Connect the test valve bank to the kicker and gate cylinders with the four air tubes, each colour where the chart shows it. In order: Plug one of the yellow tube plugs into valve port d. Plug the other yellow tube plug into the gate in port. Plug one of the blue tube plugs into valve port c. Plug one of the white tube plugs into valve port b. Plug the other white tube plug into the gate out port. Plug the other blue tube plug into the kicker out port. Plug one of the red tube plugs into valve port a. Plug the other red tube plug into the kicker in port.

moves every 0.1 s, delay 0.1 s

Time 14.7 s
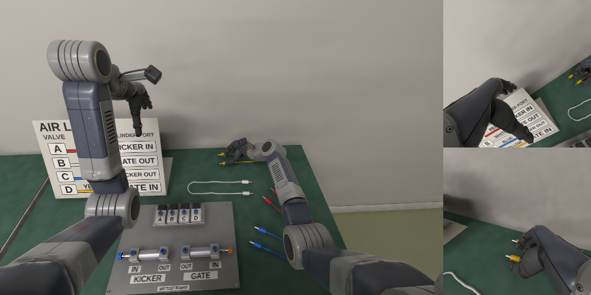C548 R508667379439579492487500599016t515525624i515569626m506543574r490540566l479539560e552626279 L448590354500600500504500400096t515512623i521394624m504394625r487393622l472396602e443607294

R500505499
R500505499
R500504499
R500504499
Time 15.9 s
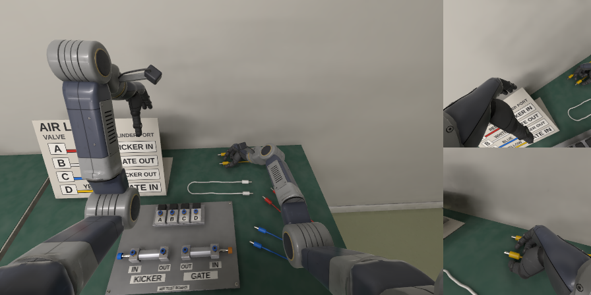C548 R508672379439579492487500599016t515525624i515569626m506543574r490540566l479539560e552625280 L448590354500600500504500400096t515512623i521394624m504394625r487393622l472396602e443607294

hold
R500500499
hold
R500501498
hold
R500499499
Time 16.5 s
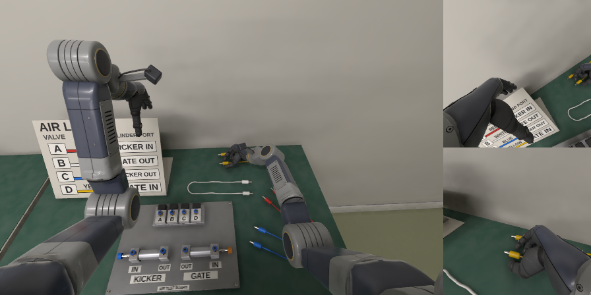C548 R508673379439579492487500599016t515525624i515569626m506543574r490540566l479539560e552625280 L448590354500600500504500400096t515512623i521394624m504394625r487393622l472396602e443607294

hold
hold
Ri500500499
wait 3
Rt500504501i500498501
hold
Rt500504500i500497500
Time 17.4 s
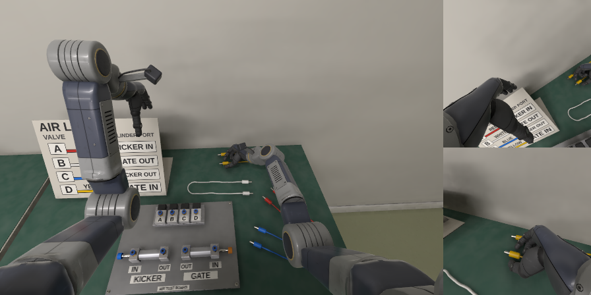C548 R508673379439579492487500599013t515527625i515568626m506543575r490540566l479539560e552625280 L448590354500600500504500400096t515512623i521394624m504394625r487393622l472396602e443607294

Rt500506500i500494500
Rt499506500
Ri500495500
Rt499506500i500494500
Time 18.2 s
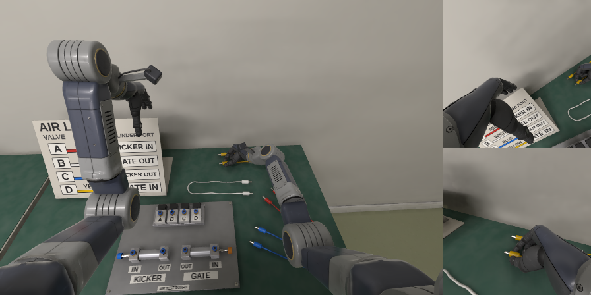C548 R508673379439579492487500599001t515536625i515560626m506544574r490540566l479539560e552625280 L448590354500600500504500400096t515512623i521394624m504394625r487393622l472396602e443607294

Rt502523490i504476489
Rt501515494i503484494m500500497r500500497l501501497
Rm500500497r500500497l501500497
Rt502514495m500500497r500500497
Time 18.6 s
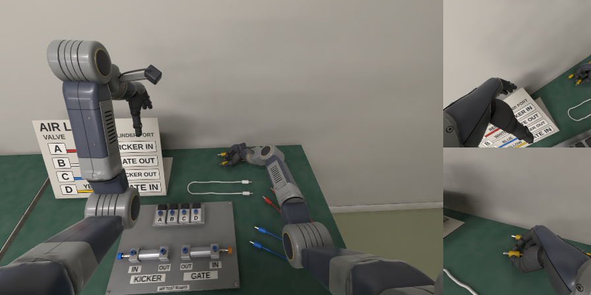C548 R508673379439579492487500599000t515537624i517559626m506544570r490540562l479540556e552625280 L448590354500600500504500400096t515512623i521394624m504394625r487393622l472396602e443607294

Rm500500497r500500497l500500498
hold
R501495499t503515495m500500497r500501497l500500498
R501488499
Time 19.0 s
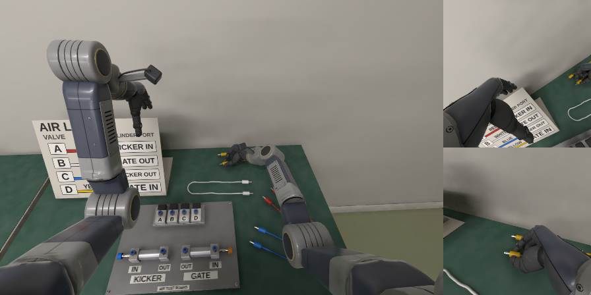C548 R508672379439579492487500599000t515536624i516559625m506544567r491540559l479540554e552625280 L448590354500600500504500400096t515512623i521394624m504394625r487393622l472396602e443607294

R500482499501500500500m500500497l500501498
R499477498502499499500i502485495m500500497r499501499
R499477497504497496500
R498479495506494493500t503516494i502484494m500501498r499501499l500501499
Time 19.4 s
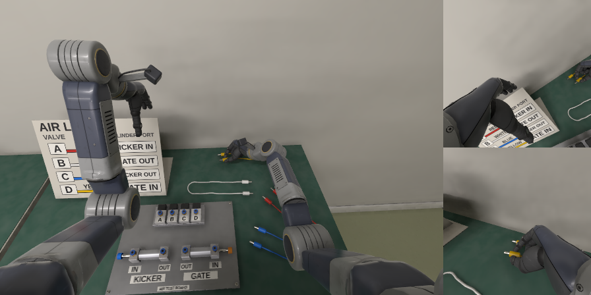C548 R508664379442581494485497599000t515536624i516559626m506544564r490541557l479541552e552626278 L448590354500600500504500400096t515512623i521394624m504394625r487393622l472396602e443607294

R496481491507493492500t503515495i502485494r500501499
R495482488508493492500t503516495l500501499
R494483485508493491500r500501499
R494484484508493491500t502518493i503483493
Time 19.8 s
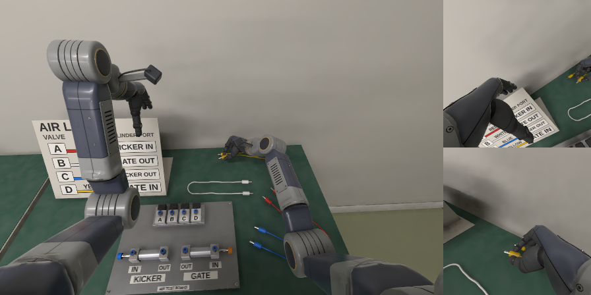C548 R507656374453588498474489596001t516536624i516559625m506545563r490542556l478542551e553628275 L448590354500600500504500400096t515512623i521394624m504394625r487393622l472396602e443607294

R493485482508493492500t502522492i503480492
R492486480508493492500t503525490i505477490
R492488480508493491500t503528488i505474488
R492489480508493491500t503530485i506471485
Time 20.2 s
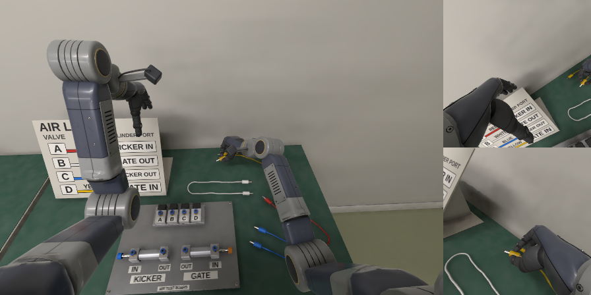C548 R504651367465594505463481591000t516537624i516559625m506545563r490543556l478542551e553631269 L448590354500600500504500400096t515512623i521394624m504394625r487393622l472396602e443607294

R492491480508493491500t504531485i507469484
R492492481508493492500t503524490i505476489r500501500
R492493482507493492500t502519493i504480492
R493494482507493491500t501514495i502485495
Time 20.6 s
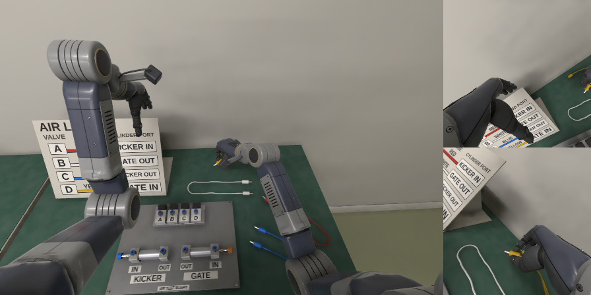C548 R501647359477596513451477584000t516537624i516559625m506545563r490543556l478542551e553633264 L448590354500600500504500400096t515512623i521394624m504394625r487393622l472396602e443607294

R493495482508493491500i502485494
R492495482508493491500
R492495482508493492500
R492496481508493492500
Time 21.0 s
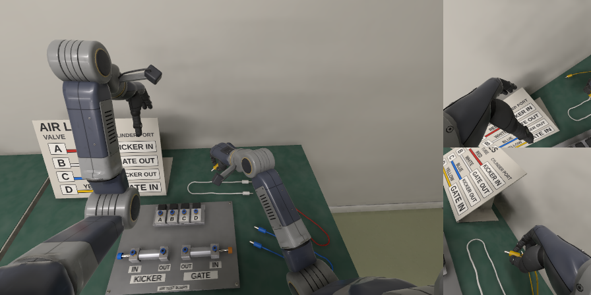C548 R498645352488596523439474575000t516536624i516559625m506545563r490543556l478542551e553635259 L448590354500600500504500400096t515512623i521394624m504394625r487393622l472396602e443607294

R492496481508493491500
R491496481508493491500
R491497480508493492500
R491497481508494492500
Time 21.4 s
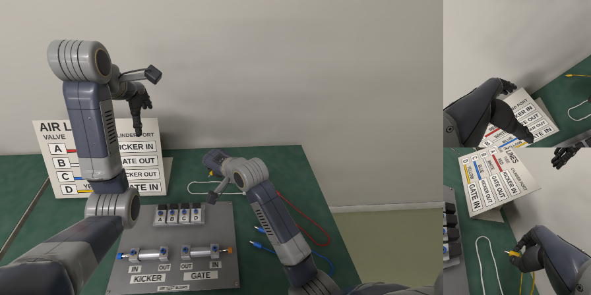C548 R494644344497594534428474565000t516536624i516559625m506545563r490543556l478542551e554636253 L448590354500600500504500400096t515512623i521394624m504394625r487393622l472396602e443607294

R491497481508493491500
R491498480508493491500
R491498481508493491500
R491498481508493491500
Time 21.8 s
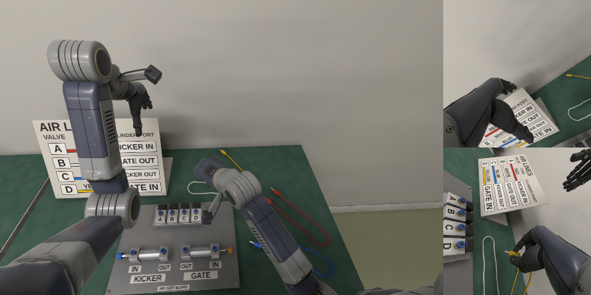C548 R490643337506589546419478554000t516536624i516559625m506545563r490543556l478542551e554637248 L448590354500600500504500400096t515512623i521394624m504394625r487393622l472396602e443607294

R492498481508494492500
R492498481508494492500
R492499482508493491500
R492500482508493491500
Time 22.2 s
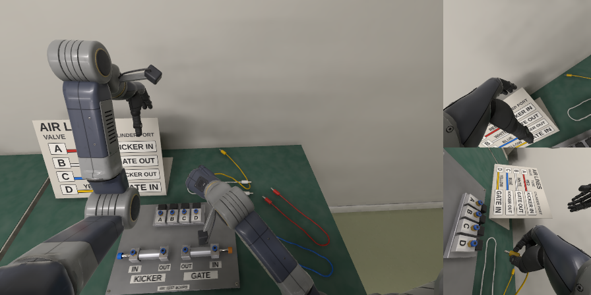C548 R487642330512581557411483543000t516536624i516559625m506545563r490543556l478542551e556638243 L448590354500600500504500400096t515512623i521394624m504394625r487393622l472396602e443607294

R492501483508493491500
R492502483508493491500
R493506483508493492500
R494509484508494492500
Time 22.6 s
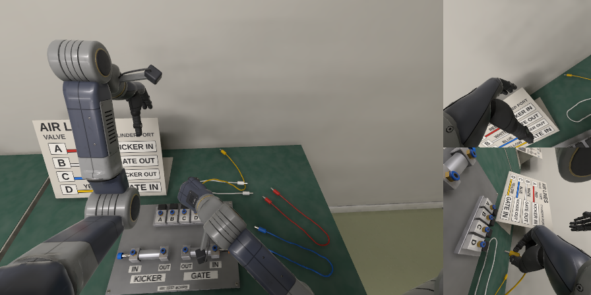C548 R484643323515572568406490532000t516536624i516559625m506545563r490543556l478542551e557638238 L448590354500600500504500400096t515512623i521394624m504394625r487393622l472396602e443607294

R494511486507494492500
R495511488506494493500
R497509491505496494500
R497507493504497496500
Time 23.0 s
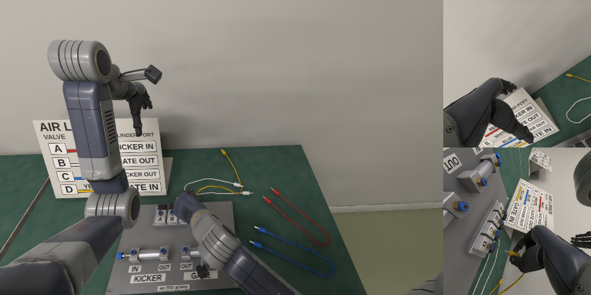C548 R481647318517563575403498524000t516537624i516558625m506545563r490543556l478542551e559638234 L448590354500600500504500400096t515512623i521394624m504394625r487393622l472396602e443607294

R498504495502498498500
Rt501516494i503484494
Rt501517494
Ri503483494
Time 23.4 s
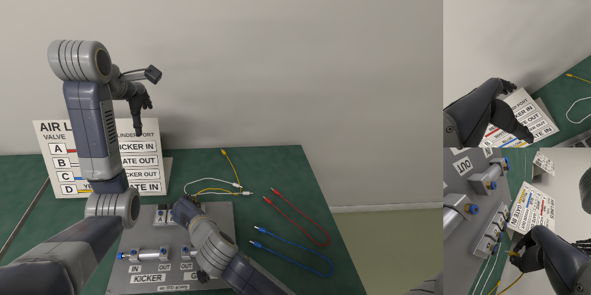C548 R481648317517562577402500522000t516537624i516558625m506545563r490543556l478542551e560638233 L448590354500600500504500400096t515512623i521394624m504394625r487393622l472396602e443607294

Rt501518493i503482493
hold
Rt501519493i503481492
Ri502480491
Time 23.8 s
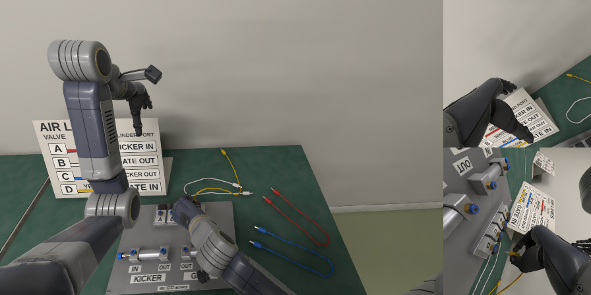C548 R481648317517562577402500522000t516537624i517558625m506545563r490543556l478542551e560638233 L448590354500600500504500400096t515512623i521394624m504394625r487393622l472396602e443607294

Rt501520492
Rt502516493i503487494
Rt502517493i503486494m500500501l500500501
Rt499499502i499503503m500499512r500497510l501497509
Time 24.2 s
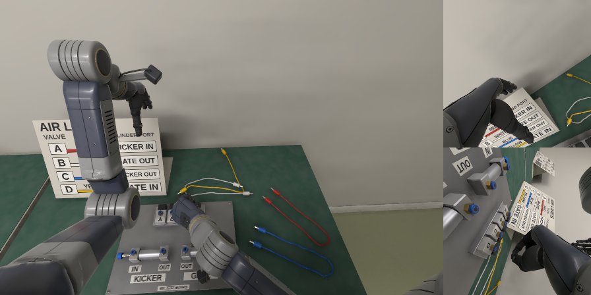C548 R481648317517562577402500522000t516543623i519552623m506545563r490543556l478542551e560638233 L448590354500600500504500400096t515512623i521394624m504394625r487393622l472396602e443607294

Rt499499502i497502502
Rt499500501i497499501r500498508
Rt500506498i500493498m500500502
R500499500499501501500t501504498i501495498
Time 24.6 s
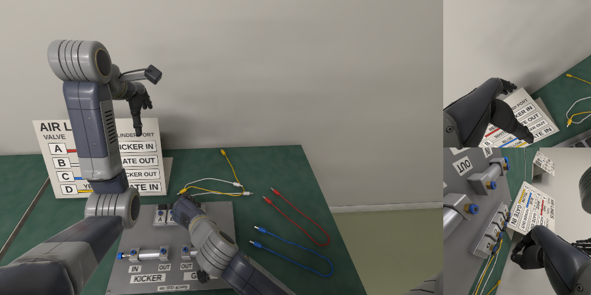C548 R481648317517562577402500522000t515542624i516553626m506544574r490540566l479539560e560638233 L448590354500600500504500400096t515512623i521394624m504394625r487393622l472396602e443607294

R499499502497502502500t501496499i500503499
R498499504494503504500t500487500i499512500
R497498506491505507500t500485500i499514500
R496498508490506508500
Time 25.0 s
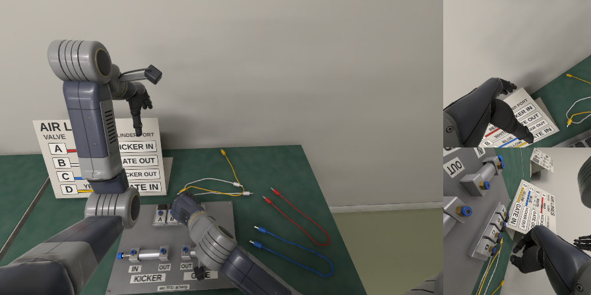C548 R480648319517569570404496527007t515531624i516563625m506543574r490540566l479539560e558638238 L448590354500600500504500400096t515512623i521394624m504394625r487393622l472396602e443607294

R495498508489506508500t500494500i499505500
R496498508489506508500
R496497508489506508500
R496498508489506508500
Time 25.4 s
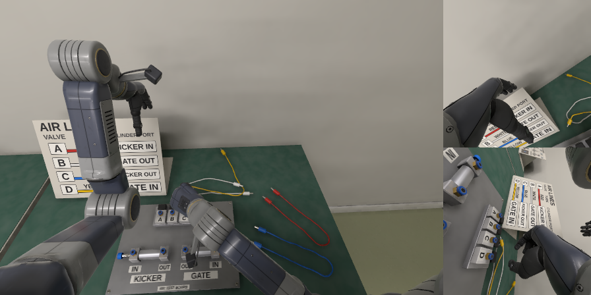C548 R478648323513582556408490537015t515526624i515567625m506543574r490540566l479539560e555638246 L448590354500600500504500400096t515512623i521394624m504394625r487393622l472396602e443607294

R497498508490506508500
R497498508490506509500
R496498509489506509500
R496498509489506508500
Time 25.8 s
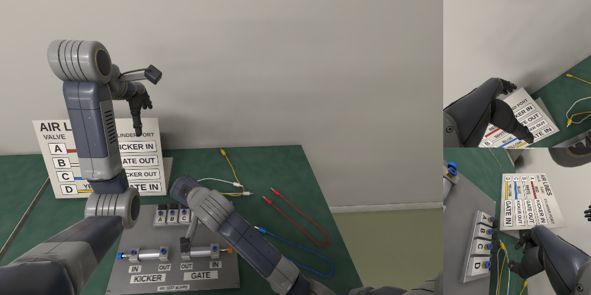C548 R476648326507591541413485547015t515526624i515567625m506543574r490540566l479539560e552637252 L448590354500600500504500400096t515512623i521394624m504394625r487393622l472396602e443607294

R497499509489506508500
R497499509489506508500
R497499509490506508500
R497499509490506508500
